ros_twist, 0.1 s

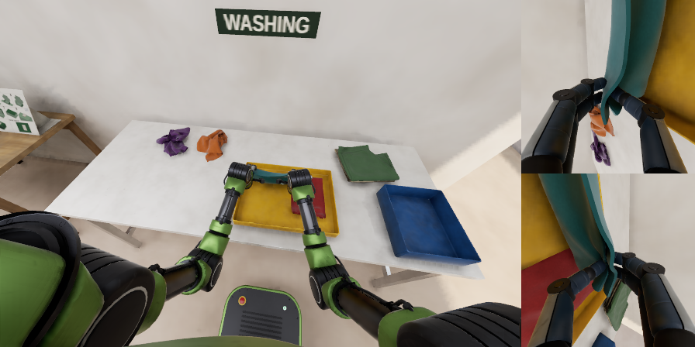R 671 -81 142, 85 -3 -53, 53 -1 85, 4, tips 0 -12 144, 12 9 146, -12 8 147. L 674 132 140, 85 -10 -52, -52 6 -85, 3, tips 0 11 146, 12 -10 148, -12 -9 148. Base. Head 8 52. Camera 109 11 861, 61 9 -79, 14 -99 0

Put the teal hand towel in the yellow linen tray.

right_twist: {linear: {x: -0.035, y: 0.001, z: -0.039}, angular: {x: -0.01, y: 0.08, z: 0.00}}
right_gripper: {position: 0.001}
right_thumb: {thumb_x: 0.000, thumb_y: 0.000, thumb_z: 0.000}
right_index: {index_x: 0.000, index_y: 0.000, index_z: 0.000}
right_middle: {middle_x: 0.000, middle_y: 0.000, middle_z: 0.000}
left_twist: {linear: {x: -0.031, y: 0.000, z: -0.044}, angular: {x: -0.02, y: 0.06, z: 0.00}}
left_gripper: {position: 0.000}
left_thumb: {thumb_x: 0.000, thumb_y: 0.000, thumb_z: 0.000}
left_index: {index_x: 0.000, index_y: 0.000, index_z: 0.000}
left_middle: {middle_x: 0.000, middle_y: 0.000, middle_z: 0.000}
cmd_vel: {linear: {x: 0.000, y: 0.000}, angular: {z: 0.00}}
head: {pan: 0.00, tilt: 0.00}
